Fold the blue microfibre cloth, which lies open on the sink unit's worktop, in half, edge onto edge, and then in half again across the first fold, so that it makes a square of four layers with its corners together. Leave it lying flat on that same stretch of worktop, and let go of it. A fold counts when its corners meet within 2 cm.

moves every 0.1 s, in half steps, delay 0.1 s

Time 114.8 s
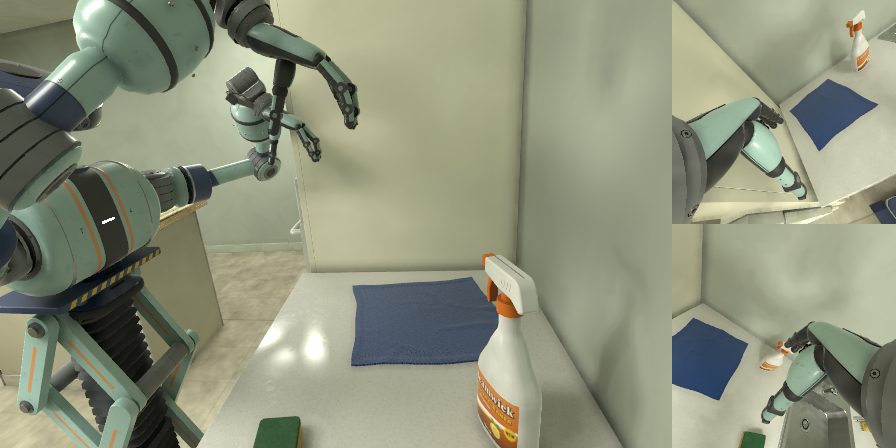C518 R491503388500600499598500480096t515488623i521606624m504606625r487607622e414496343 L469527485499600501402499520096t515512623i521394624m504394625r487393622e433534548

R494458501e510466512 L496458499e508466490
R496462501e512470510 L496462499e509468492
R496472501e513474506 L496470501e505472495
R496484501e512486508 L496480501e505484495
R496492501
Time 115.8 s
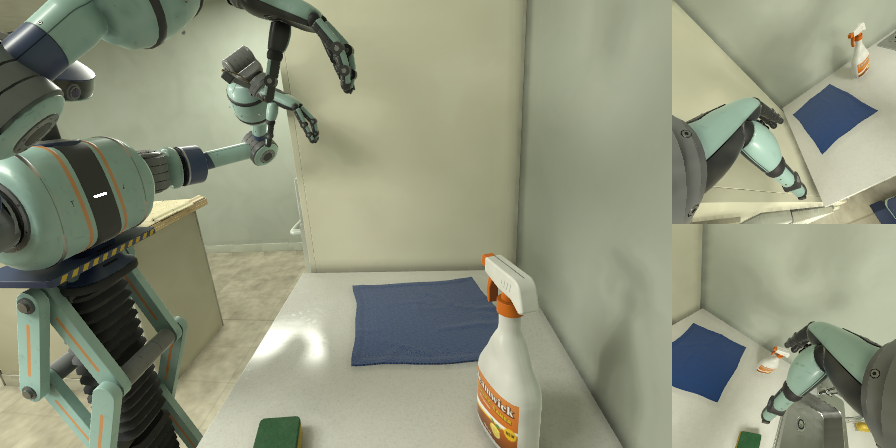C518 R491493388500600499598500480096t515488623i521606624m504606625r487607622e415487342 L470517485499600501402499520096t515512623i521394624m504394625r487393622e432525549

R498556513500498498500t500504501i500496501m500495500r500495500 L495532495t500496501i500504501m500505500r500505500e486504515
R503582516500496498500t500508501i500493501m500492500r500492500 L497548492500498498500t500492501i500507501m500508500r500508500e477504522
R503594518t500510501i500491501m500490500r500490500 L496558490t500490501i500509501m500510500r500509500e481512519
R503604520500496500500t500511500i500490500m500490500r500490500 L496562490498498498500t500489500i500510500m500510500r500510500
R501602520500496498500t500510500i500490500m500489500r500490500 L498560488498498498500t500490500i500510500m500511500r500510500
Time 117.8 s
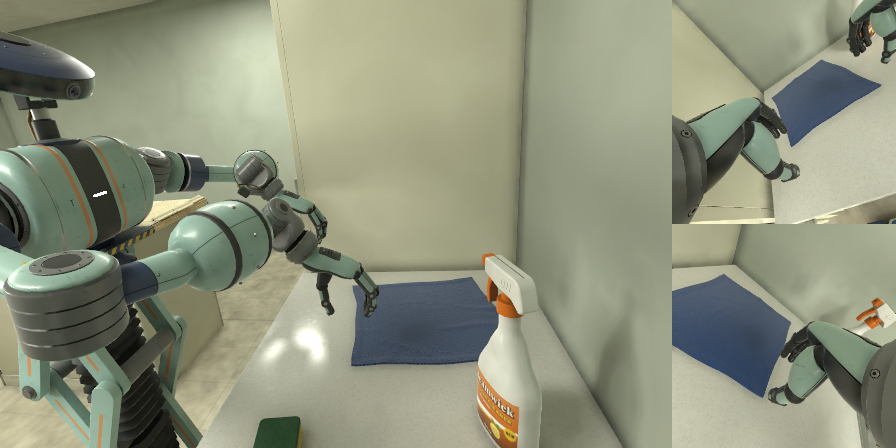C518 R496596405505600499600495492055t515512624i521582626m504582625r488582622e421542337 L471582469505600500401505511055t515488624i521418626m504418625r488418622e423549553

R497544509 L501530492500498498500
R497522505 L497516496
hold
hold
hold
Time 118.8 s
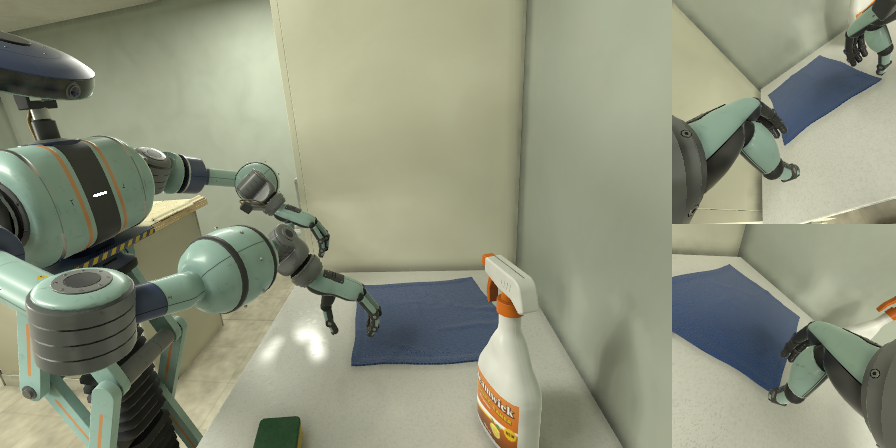C518 R496604407506600499600494493055t515512624i521582626m504582625r488582622e421545339 L472587468506600500401506510055t515488624i521418626m504418625r488418622e424552552

hold
hold
L503496495500500498500
L512490486499504496500e518518477
L522484476499508492500e519536468
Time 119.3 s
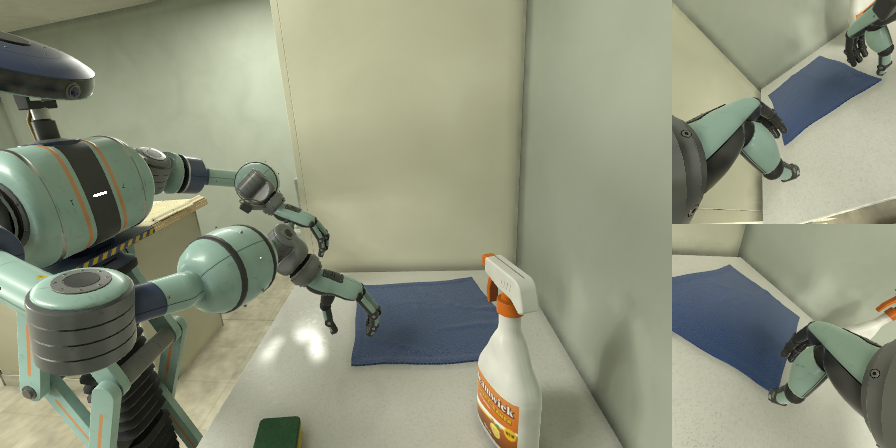C518 R496603407506600499600494493055t515512624i521582626m504582625r488582622e421545339 L472587467506600499401506510055t515488624i521418626m504418625r488418622e424553551

L531482470498510490500e520546460
L539478467500510488500e522554450
L545476466500510486500e520562442
L549478469498508486500e513570435
L551482477498504488500e508576428
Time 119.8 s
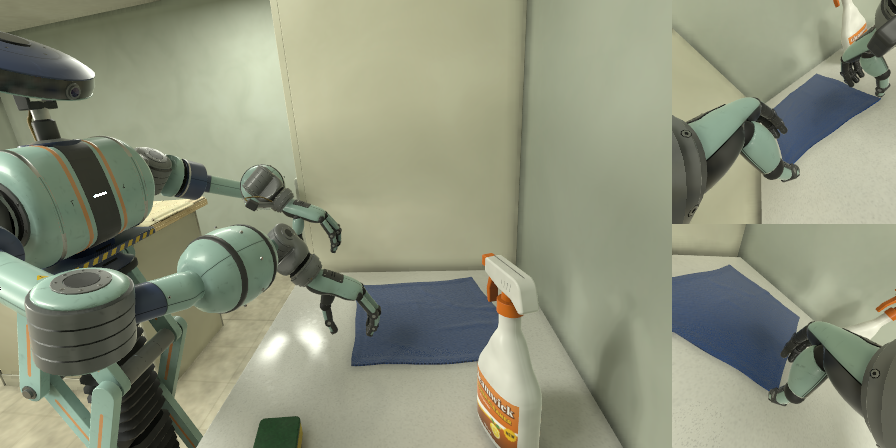C518 R496604407506600499600494493055t515512624i521582626m504582625r488582622e421545338 L483582458516599497403516519055t515488624i521418626m504418625r488418622e428567540

L551490489498500490500e499580423
L549504502499498494500e488582421
L545516515500494498500e480578420
L539532528500492502500e474572421
L529548538501490506500e469568424
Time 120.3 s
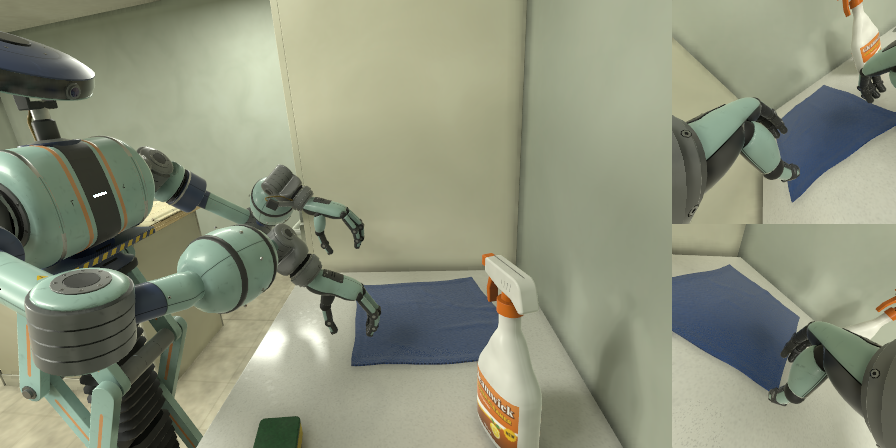C518 R496603407506600499600494493055t515512624i521582626m504582625r488582622e421545338 L497582458520598496404521518055t515488624i521418626m504418625r488418622e422587522

L517558542502490510500e467558428
L507562541502492514500e470546434
L501562538504492513500e474534444
L495556531504494511500e480526453
L492542524504496510500e488516464
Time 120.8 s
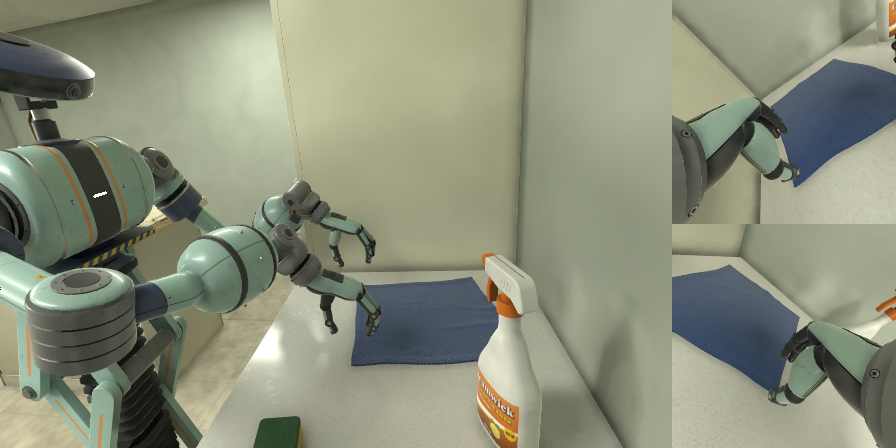C518 R496603407506600499600494493055t515512624i521582626m504582625r488582622e421545338 L501599469509600500401509510055t515488624i521418626m504418625r488418622e411600508

L493526515501496506500e498508476
L495510507e507500485
hold
hold
hold
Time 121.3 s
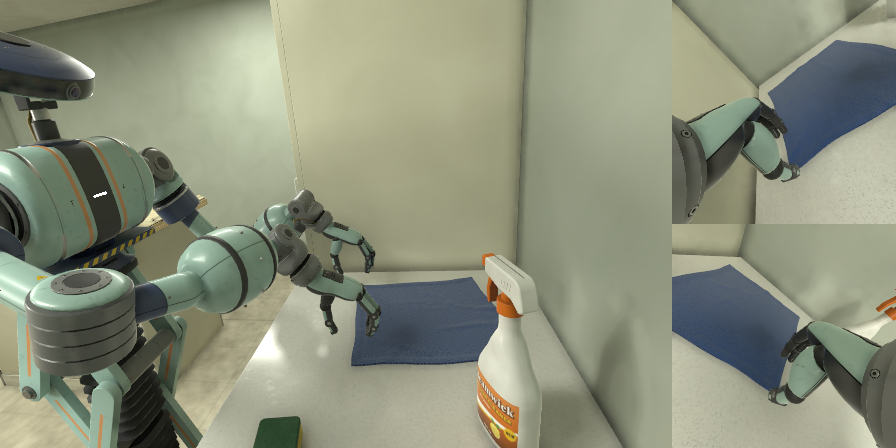C518 R496604407506600499600494493055t515512624i521582626m504582625r488582622e421545339 L500604471505600500401505509055t515488624i521418626m504418625r488418622e409602506

R500512500 L500512500
R502528500 L502528500
R504538499 L504540501
R504540499 L506542501
R504540499 L504538499
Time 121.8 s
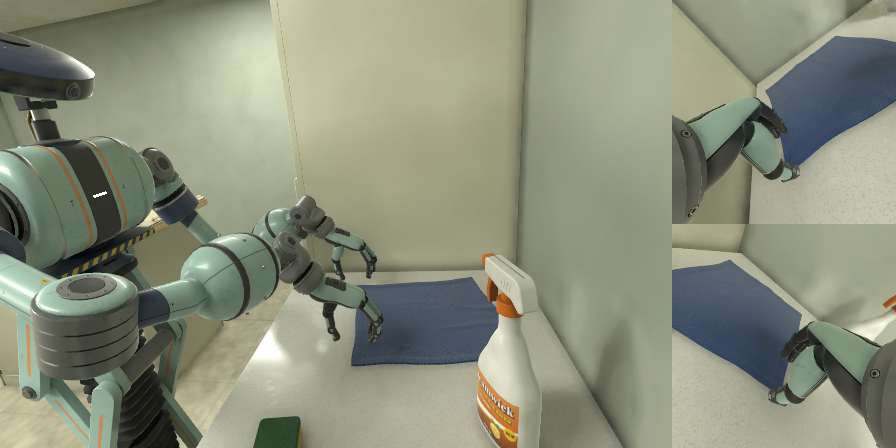C518 R497610406506600499600494493055t515512624i521582626m504582625r488582622e421549340 L501610471506600500401506509055t515488624i521418626m504418625r488418622e407603506

R502534500 L502532500502500500500
R502524500 L502524500
R500518500 L500518500
L500508500
R496502501 L498502500
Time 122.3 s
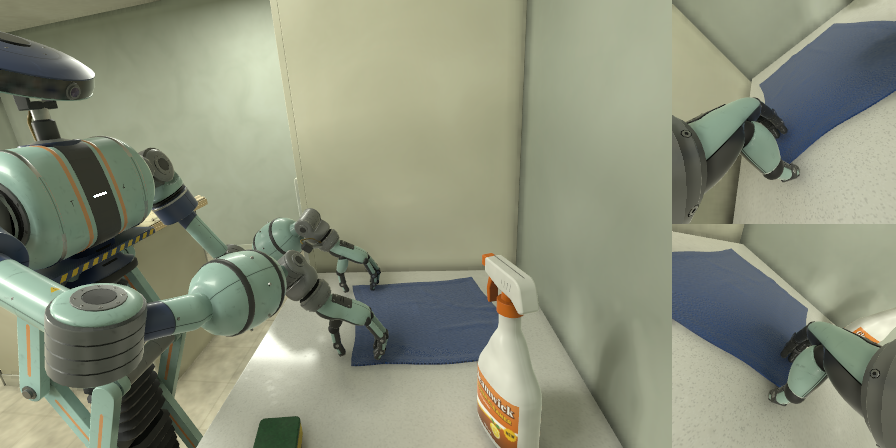C518 R498617406506600499600494493055t515512624i521582626m504582625r488582622e421552342 L502617471506600501401506509056t515488624i521418626m504418625r488418622e405604506

hold
hold
Rt500502500i500498500m500498500r500498500 Lt500498500i500502500m500502500r500502500
Rt500505500i500495500m500495500r500495500 Lt500495500i500505500m500505500r500505500
Rm500495500r500495500 Lm500505500r500505500
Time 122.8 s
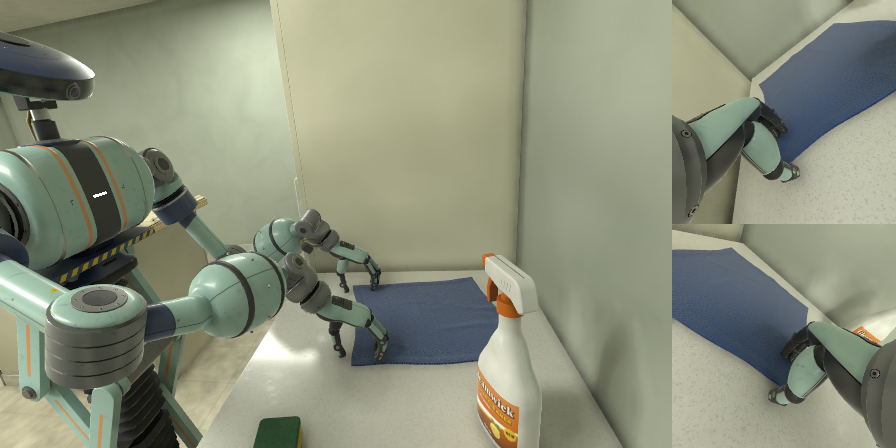C518 R498618406506600499600494493053t515513624i521581626m504581625r488581622e421552342 L503617471505600501401505509055t515489624i521419626m504419625r488419622e405604506

Rt500505500i500495500m500495500r500495500 Lt500495500i500505500m500505500r500505500
Rt500504500i500495500m500495500r500495500 Lt500495500i500505500m500505500r500505500
Rt500504500i500494500m500495500r500495500 Li500506500m500505500r500505500
Rt500504500i500494500m500495500r500495500 Lt500495500i500506500m500505500r500505500
R498500500t500504500i500494500m500495500r500495500 Lt500495500i500506500m500505500r500505500
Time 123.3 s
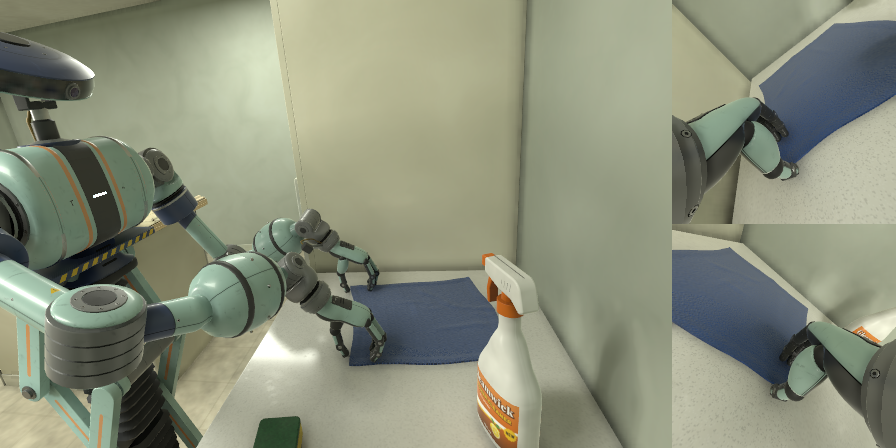C518 R498617406506600499600494493038t515520625i521572626m504573625r488573622e421552342 L502617471505600501401505509043t515485625i521427626m504427625r488427622e405604506

R498504500t500504500i500494500m500495500r500495500 L498504502t500494500i500506500m500505500r500505500
R496506501t500504500i500494500m500495500r500495500 Lt500494500i500506500m500505500r500505500
R496508501t500505500i500494500m500495500r500495500 Lt500494500i500507500m500505500r500505500
Rt500505500i500494500m500495500r500495500 L498506502t500493500i500507500m500505500r500505500
Rt500506500i500493500m500495500r500495500 Lt500493500i500507500m500505500r500505500
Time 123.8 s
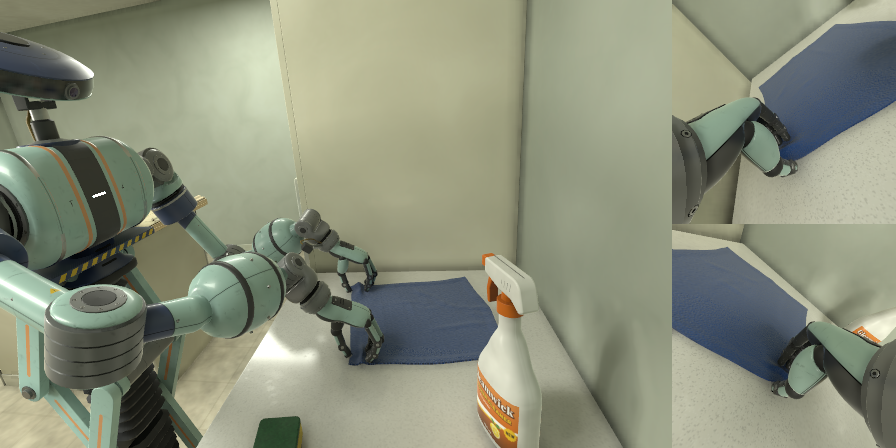C518 R498618406506600499600494493026t515524625i521563626m504565625r488565622e421552342 L502617471506600501401506509030t515480625i521436626m504435625r488435622e405604506

Rt500507500i500493500m500495500r500495500 Lt500493500i500507500m500505500r500505500
Rt500508500i500493500m500495500r500495500 L500508500t500492499i500508499m500505500r500505500
Rt500508499i500492499m500495500r500495500 Lt500492499i500508499m500505500r500505500
Rt500509499i500492499m500495500r500495500 Lt500492499i500508499m500505500r500505500
R498506498t500509499i500493498m500495500r500494500 L498506502i500506499m500505500r500505500
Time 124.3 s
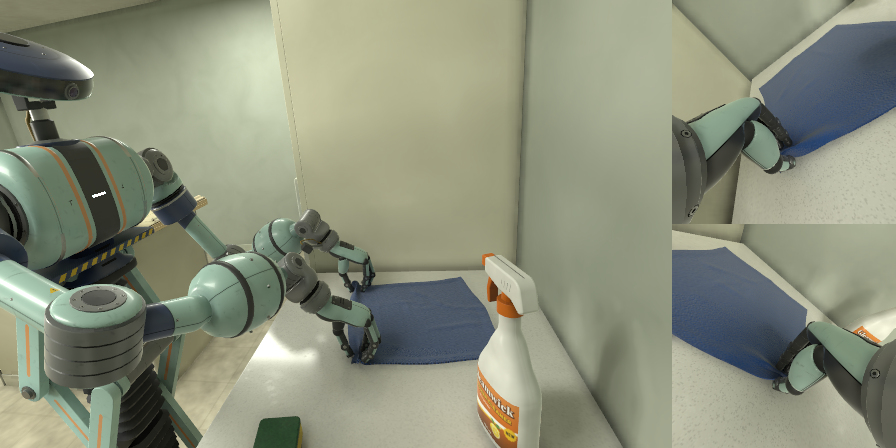C518 R498618406506600499600494493010t515530625i521553626m504557625r488557622e421552342 L503617471506600501401506509012t515471624i521447626m504443625r488443622e405604506

Ri500494499m500495500r500494500 Lt500495500i500506498m500505500r500505500
Rt500508499m500494499r500494500 Lt500495500m500505500r500505500
R496508499t500503499m500494499r500494500 Lt500494500i500501500m500505500r500506500
R496508501500500500500i500498499m500493499 L496508501t500493500m500505500
Rt501512497i499495498m500497498 Lt501486496i499507497m500504498
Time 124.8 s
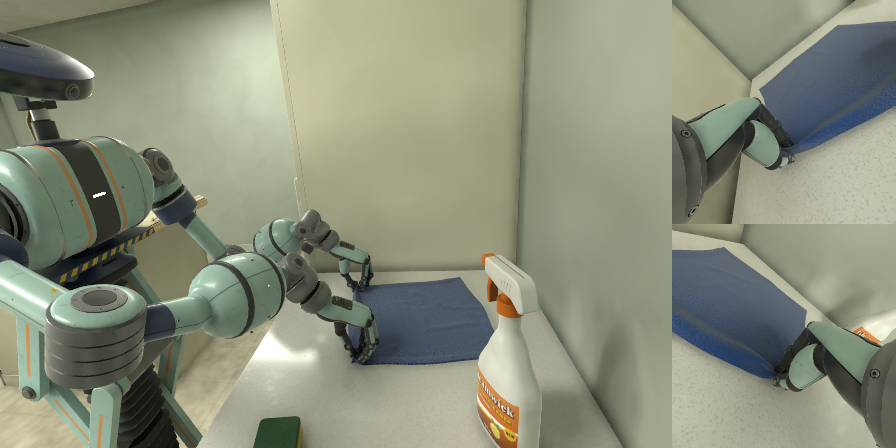C518 R499618406507600499600493493004t515532626i521549625m504552626r487548622e421552342 L503617471506600501401506509003t515467625i521450626m504449626r488451622e405604506

Rt502525492i498489496m500495497 Lt503473489i498516493m500508495
Rt504536485i498483492m501492495 Lt504464483i497522489m501511493
Rt505538482i498480490m501492495 L496508503
Rt505536483 Lm500511495
R491502497 L494502499
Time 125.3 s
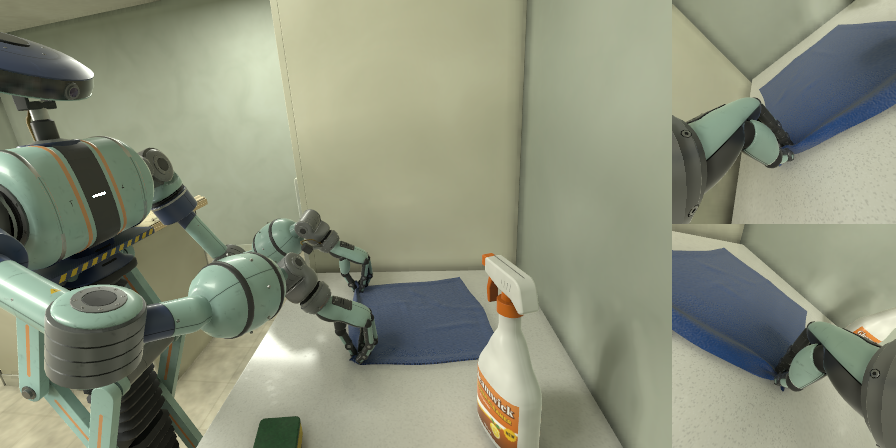C518 R498618406507600499600493493000t515535625i521549625m505550624r488547622e421553342 L503617471506600501401506509000t515465625i522450626m507450625r488453622e405604506

R483492495 L485492496500502502500
R470478493500502500500 L476476492498504502500
R455458487500506500500 L468456489498506500500
R445442485498508502500 L459444485500506500500t504465484
R438434482498508502500 L455438483500506500500
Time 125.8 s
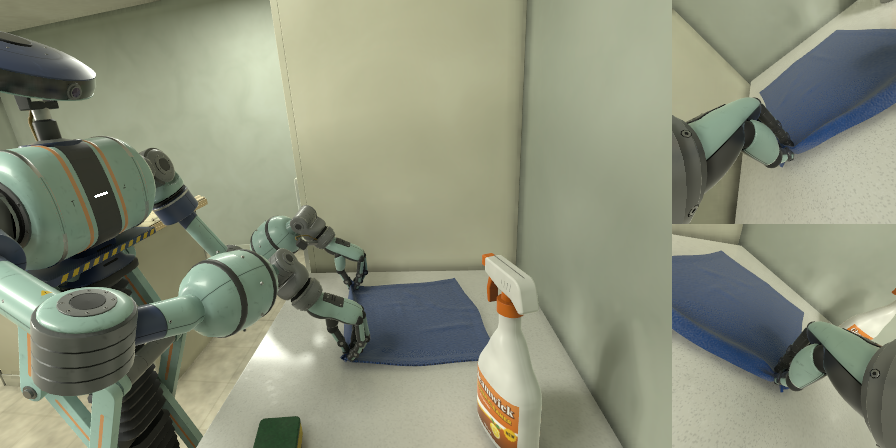C518 R492612404507600499599493490000t515535625i521549625m505550624r488547622e419549335 L498611469505600500401505512000t515465625i522450626m502453625r488453622e404604506

R436432483500506502500 L454434482498508500500
R438432480501506504500 L458432479498508498500
R442434480501508506500 L460432479496508499500
R446440481501508506500 L464438482496508499500
R453446484501506506500 L469446485496508499500
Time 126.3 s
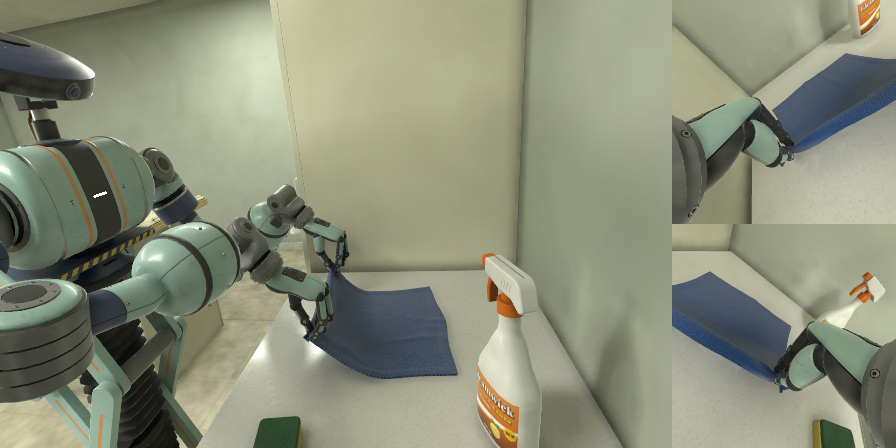C518 R476594399504600499599496484000t515535625i521549625m505550624r488547622e415541326 L487594464507600498402507518000t515464625i522449626m502453625r488453622e408603504

R461456488501504506500 L473454486498506498500
R472468493 L480466491498504498500
R485484496498502502500 L489484496
Lm503509495
hold
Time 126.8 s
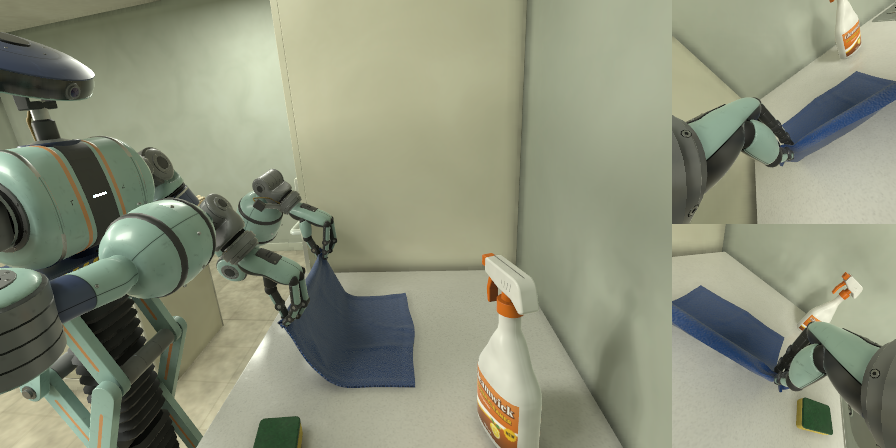C518 R469586397501600500598499481000t515535625i521549625m505550624r488547622e413537323 L482586461508600495403509522000t515464625i522449626m502453625r488453622e410602503

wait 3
R496498501
L498498500
hold
hold
L496498501500502500500
R508504501 L506502501500500500500
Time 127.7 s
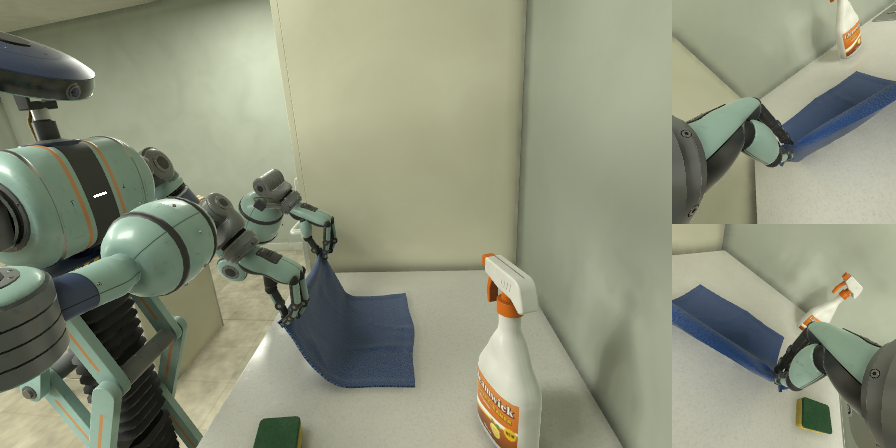C518 R469586397501600499598499481000t515535625i521549625m505550624r488547622e413537324 L482586461508600495403509523000t515464625i522449626m502453625r488453622e411602503

R530512499500498502500 L524512500500496502500
R552524497500494502500 L544524498503494504500
R570532496500494502500 L559532498503492506500
R578538495500494502500 L564536497503492506500
R580540494502494502500 L566538497503492504500
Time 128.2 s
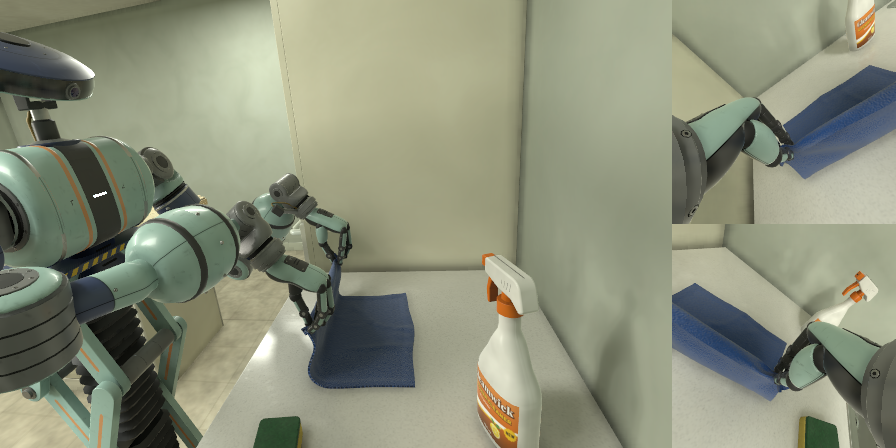C518 R484593396499600499599501485000t515535625i521549625m505549624r488547622e416539327 L495593460504600498402504517000t515464625i522449626m502453625r488453622e415600501

R576542493502494500500 L566542497502494502500
R572544492500496500500 L564546495500496500500
R561544491 L560544494500498498500
R552540493 L552540495
R542534495 L542532495
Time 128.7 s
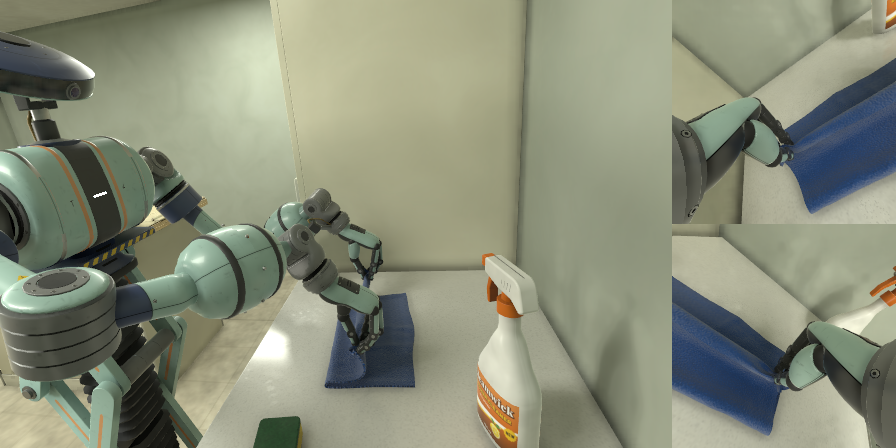C518 R503605394497600500599503488000t515535625i521549625m505549624r488547622e420544336 L512605459503600499401503514000t515464625i522449626m502453625r488453622e420597497

R530524497 L530524495
R516514497 L518514497
R504506499
R498500500
L496498501500498498500
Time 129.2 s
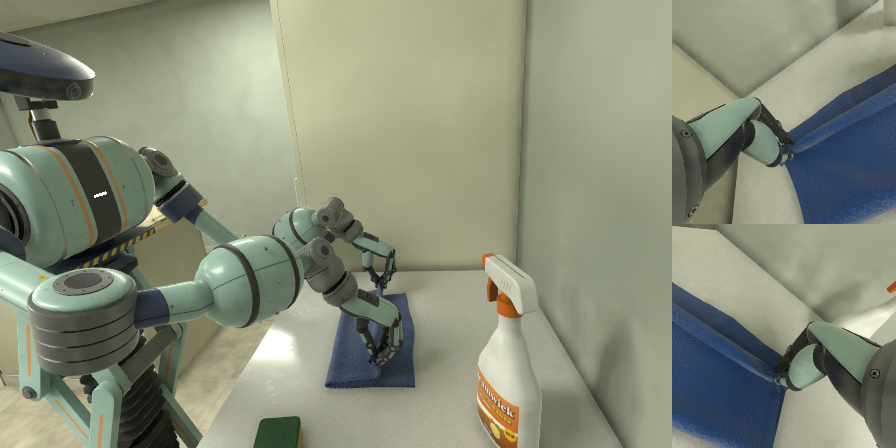C518 R508609393498600500599502488000t515535625i521549625m505549624r488547622e422546339 L517609458503600499401503514000t515464625i522449626m502453625r488453622e421596496

hold
hold
R502506500 L500504502
R506512499 L502512502e517486503
R510518498 L504518501e517486505
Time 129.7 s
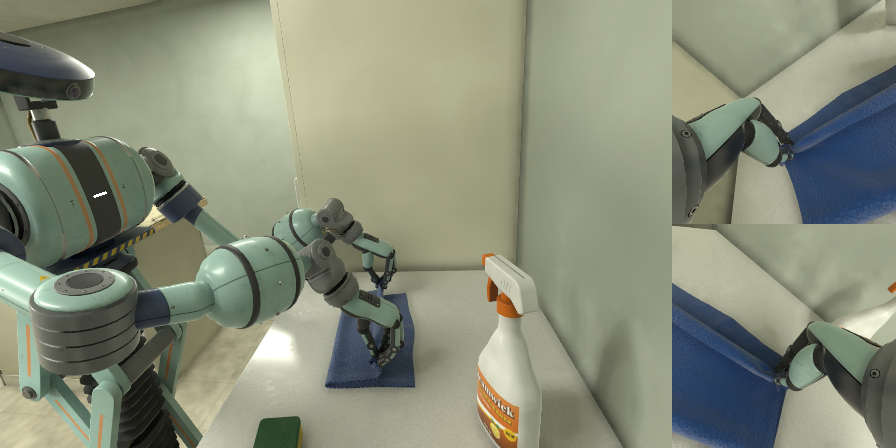C518 R509610393498600500599502488000t515535625i521549625m505549624r488547622e422546340 L517610458504600499401504513000t515464625i522449626m502453625r488453622e421596497

R512518498 L506518501
R510516498 L504516501
R508512499 L502512500
L500506500
R496502499
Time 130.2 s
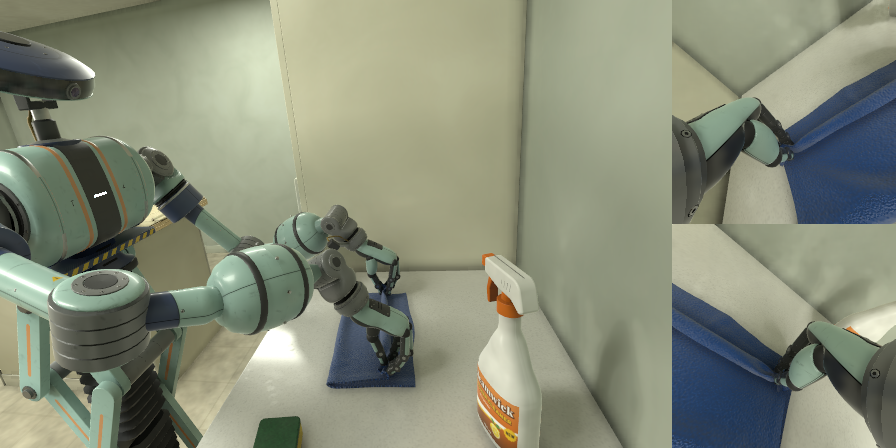C518 R512614392498600500599502488000t515535625i521549625m505549624r488547622e423548343 L519614458504600499401504513000t515464625i522449626m502453625r488453622e421596497

hold
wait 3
R496496501t504531486i498484492m500496497r500503500 L496496501t503470486i497519491m502506496r499497500
R496494501t501512495i500503500m499508501r499514502 L496494501t501488495i499500499m501494500r498488501
R496492501t500488500i500520501m499521502r499523502 L496492501t500511500i499484501m501476502r497473502
R496486501t500479500i500524500m500525501r499528501 L498488502t500520500i499477500m501474501r500477500
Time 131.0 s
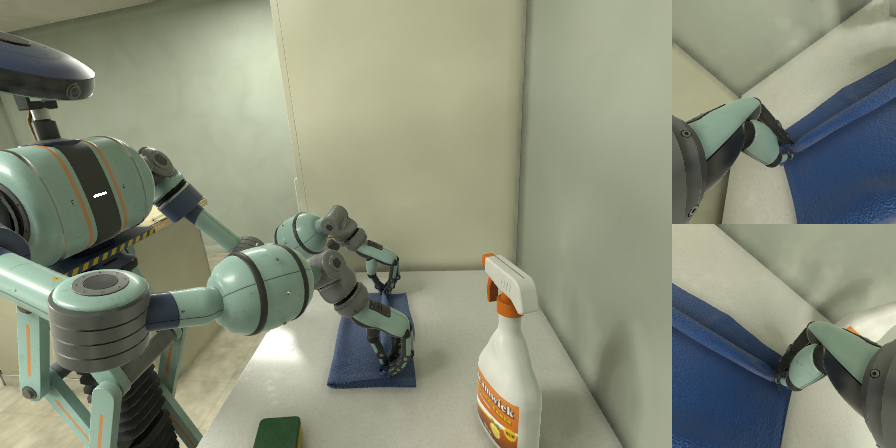C518 R512614392498600500599502488001t515538624i521554626m504554624r487555623e423548343 L519614458504600499401504513001t515463624i522446626m503448625r486445622e421596497

R494466501t500476501i499519499r501517498 L498468500t500523500i499477498m502482499r501487499
R490448502t500488500i500511499r501507498 L495448497500504500500t500512500i500487499m501490499r502492498
R473440498500502500500t500497499r501502498 L490442479500514500500i500496500r501495499
R455446496500504500500t500501500 L487448460502526502500
R442460494500504500500 L483464446502534502500t500499500i500501500
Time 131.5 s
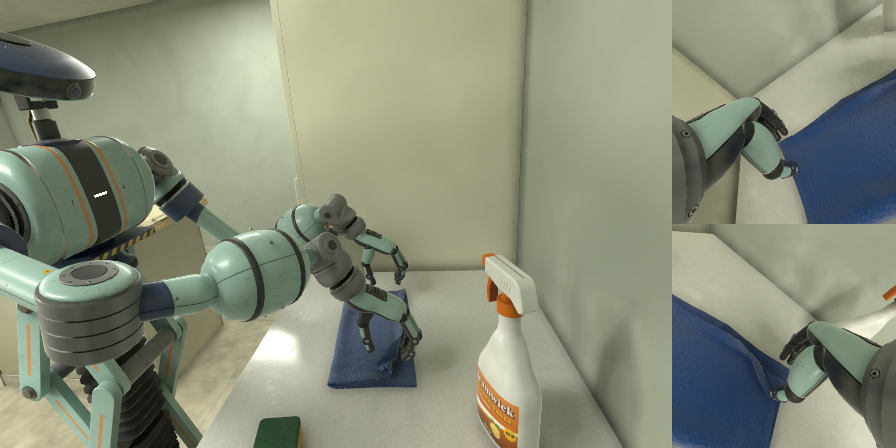C518 R509604392498600500599502487045t515516624i521577625m504576625r488577622e422542337 L518604455504600499402504520046t515484624i521422626m504423625r487423621e426592496

R438474494500504502500 L482476440502538502500
R438482496500506502500i500499500 L482486440502538502500
R438484496500506500500e487508482 L484488440502538502500e535466494
R438486496500506500500 L484490442502538502500e537464494
R438486494500506502500 L485488446502538502500e533466482
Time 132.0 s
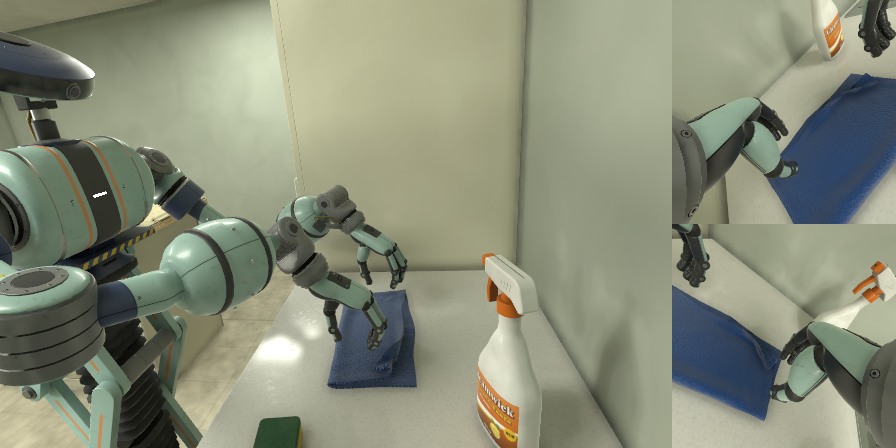C518 R494597390499600500598501482044t515517624i521577625m504576625r488577621e416541328 L514599439502600501415501552045t515483624i521423626m504423625r487423621e432587495

R440484494 L484490442500538502500e532468474
R444484495500504502500 L484492440500538502500e535460482
R451488496500504500500 L482496442502536502500e533462478
R457488497498504500500 L484498444502536500500e532460476
R461490499498504502500 L482502442502538500500e532460472
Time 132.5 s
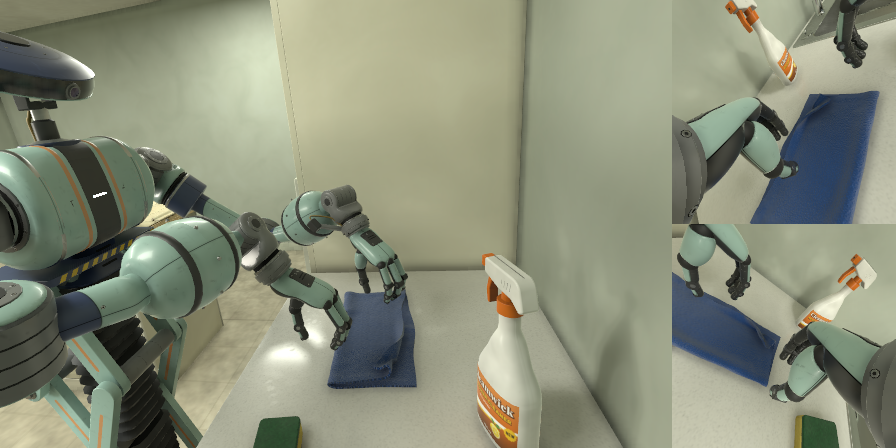C518 R480594389499600501597501478044t515517624i521576625m504576625r488577621e411540322 L510598424501600503438498578045t515483624i521423626m504423625r487423621e438580492

R465490498500504502500 L482506444502538500500e526464463
R471492499 L482508442502538500500
R473492498500502500500 L480510441502538500500
R475494498 L480512443502538500500
R477494498 L480514443502536500500
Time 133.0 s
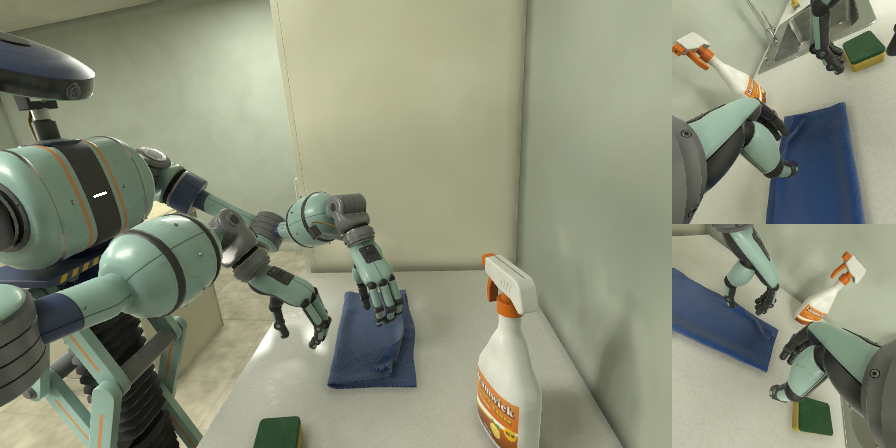C518 R472592389498600501597502475044t515517624i521576625m504576625r488577621e409539319 L506600408502600505469496595045t515483624i521423626m504423625r487423621e442574483

R478494500498502500500 L480512443502536500500
R478494500 L480512445502536498500
R480494499500502500500 L481510450502534498500
R482494499 L483508458502528498500
R484496501 L484506466502522498500e512452449
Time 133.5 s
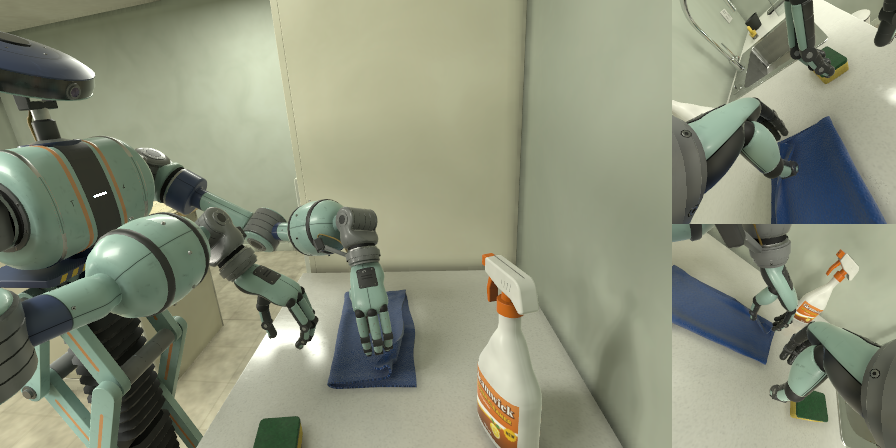C518 R468591388498600500596502474044t515517624i521576625m504576625r488577621e408539318 L503604394505600506501494600045t515483624i521423626m504423625r487423621e443567469

R488496500 L486504476500516500500e511454459
L492498491500508500500
hold
R496498501500502500500
hold
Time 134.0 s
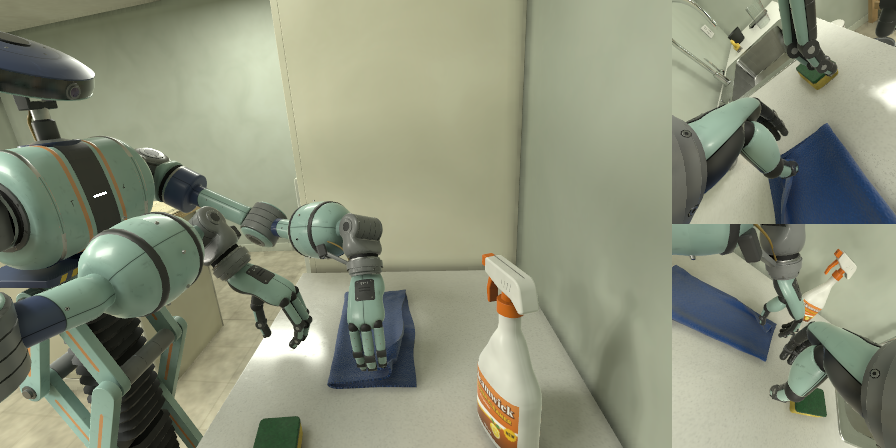C518 R466590388498600500596502473044t515517624i521576625m504576625r488577621e408539318 L501605389506600506511493599045t515483624i521423626m504423625r487423621e444564467

hold
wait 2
R498500502
hold
R496500503
hold
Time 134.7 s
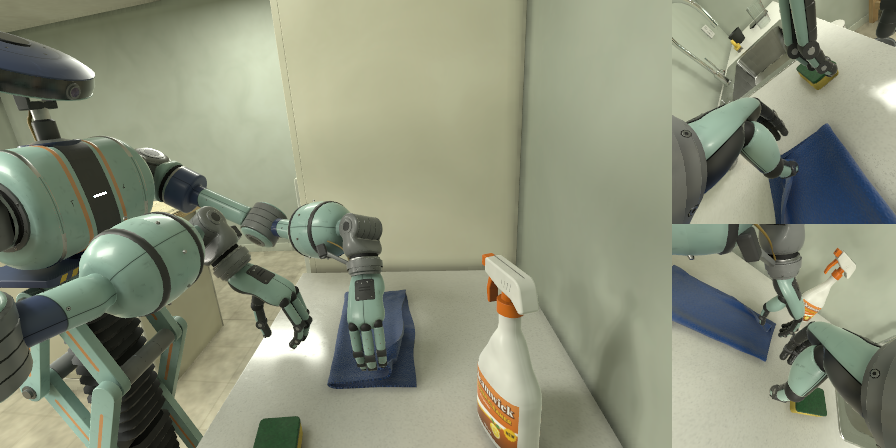C518 R466591388498600501596502473044t515517624i521576625m504576625r488577621e408539318 L501605389506600506510493599045t515483624i521423626m504423625r487423621e444564467

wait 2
L483506495499502494500e502490489
L472518489500502488500e498504500
L478534488499502482500e493512497
L493540485498502478500
L520532486497502472500
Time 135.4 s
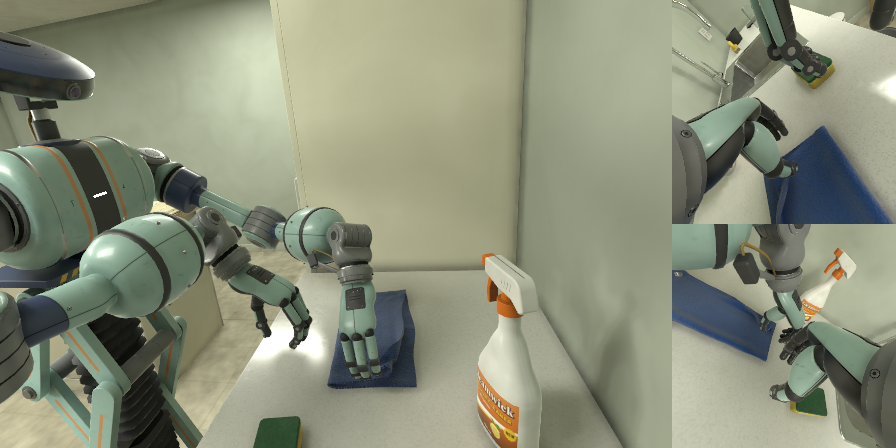C518 R466591388498600501596502473044t515517624i521576625m504576625r488577621e408539318 L498611386515599505511493599045t515483624i521423626m504423625r487423621e443569470

L541516489497500470500
L553504491497500468500e509472472
L553498491497500470500e516458473
L550488493497498472500e519452470
L542474495498498478500e513452469
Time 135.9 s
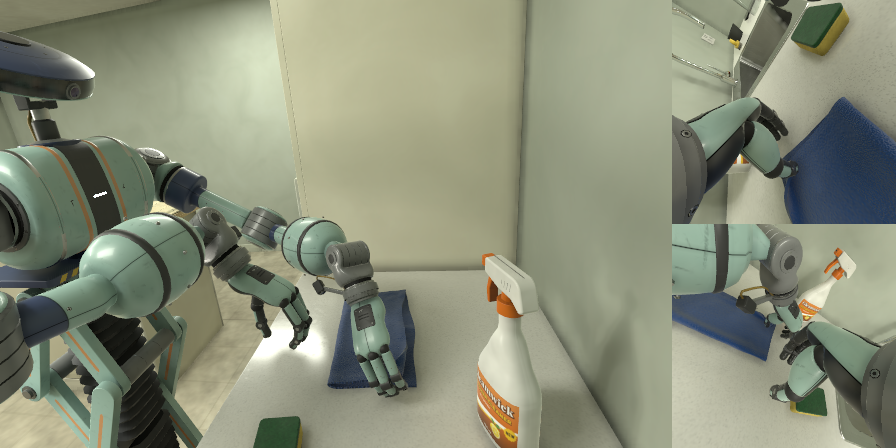C518 R466591388498600501596502473044t515517624i521576625m504576625r488577621e408539318 L512615382541591503509493599045t515483624i521423626m504423625r487423621e445564469

L522454500e512456474
L499440506500500502500
L474448513501500518500
L458466517501500530500
L451482521500500535500
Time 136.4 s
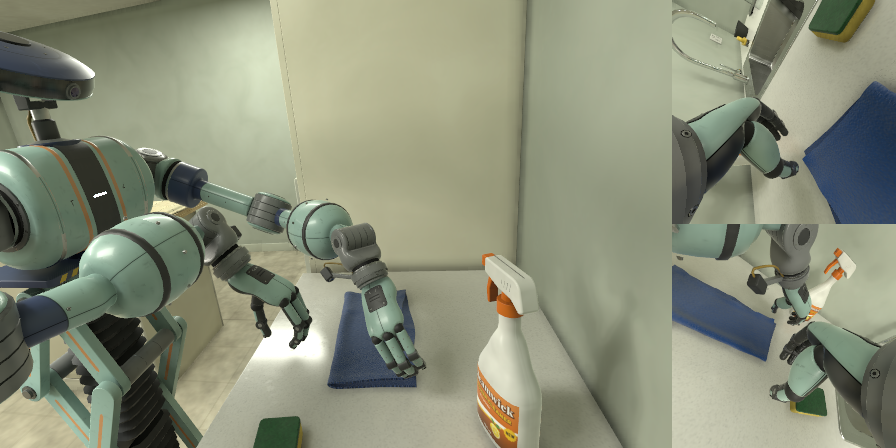C518 R466591388498600501596502473044t515517624i521576625m504576625r488577621e408539318 L514604383540592503509493599045t515483624i521423626m504423625r487423621e448557470

L449490523500500535500
L453494520501500532500
L460496517503500528500
L468496514502500522500
L474496513501502518500
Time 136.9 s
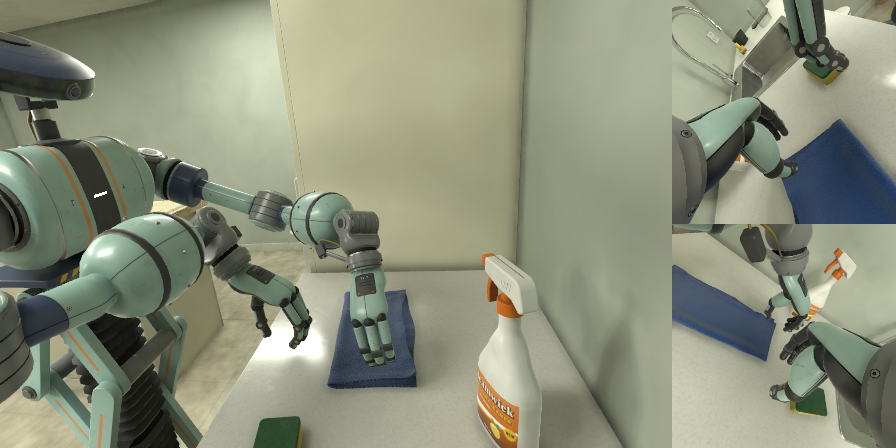C518 R466591388498600501596502473044t515517624i521576625m504576625r488577621e408539318 L503602388513599504511494599045t515483624i521423626m504423625r487423621e449557472

L483496509
hold
hold
hold
hold
L494512501500498502500
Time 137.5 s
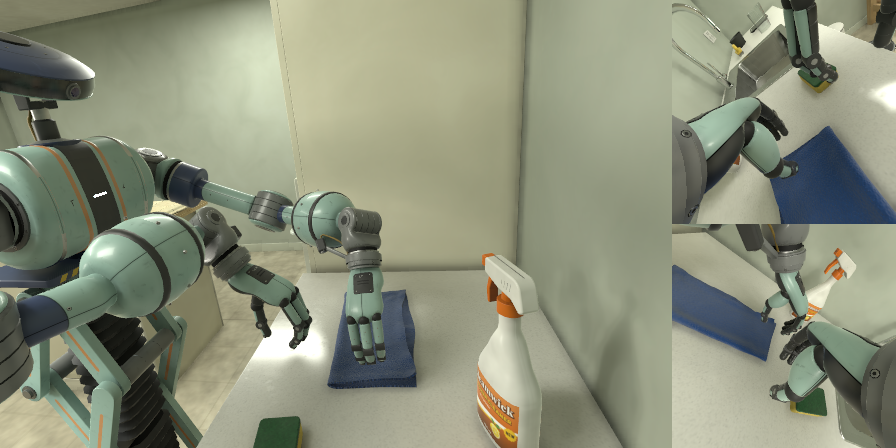C518 R466591388498600501596502473044t515517624i521576625m504576625r488577621e408539318 L501602389507600505512495599045t515483624i521423626m504423625r487423621e449557472

L494528499
L493542497500498502500
L495544497500498502500
L494542499500498502500e492488455
L492534499500498502500e493482461
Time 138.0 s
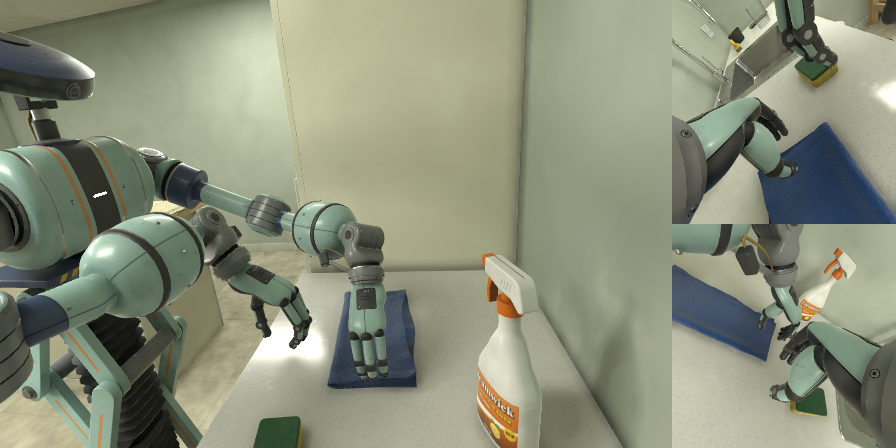C518 R466591388498600501596502473044t515517624i521576625m504576625r488577621e408539318 L501612388504600505511494599045t515483624i521423626m504423625r487423621e447560468

L494522503e495482460
L492516503500498500500e493486461
L492506503
hold
hold
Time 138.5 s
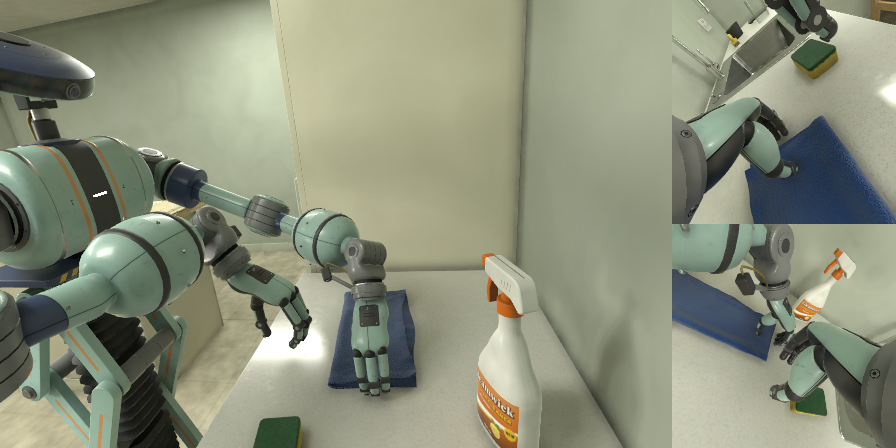C518 R466590388498600500596502473044t515517624i521576625m504576625r488577621e408539318 L501617387503600505509494599046t515484624i521424626m504423625r487423621e447559467

hold
Lt500498500i500502500m500502500r500502500
Lt500495500i500505500m500505500r500505500
Lm500505500
Li500505500m500505500r500505500
Lt500495500i500506500m500505500r500505500
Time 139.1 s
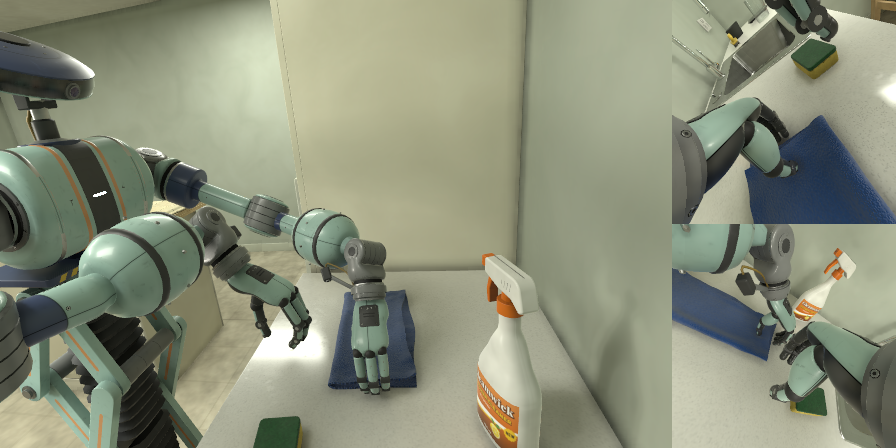C518 R466591388498600500596502473044t515517624i521576625m504576625r488577621e408539318 L501617387503600506509494599039t515482624i521428626m504428625r487428621e447559467

Lm500505500r500505500
Lt500495500i500506500m500505500r500505500
Lt500494500i500506500m500505500r500505500
Li500506500m500505500r500505500
Lt500493500i500506500m500505500r500505500
